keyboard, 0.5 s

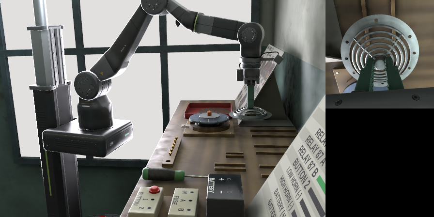R 281 272 1176, 1 100 0, -16 0 -99, 17. Base. Camera 378, -1 23 97, 100 4 0

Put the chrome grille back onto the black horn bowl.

> a110 r11 w52 x7
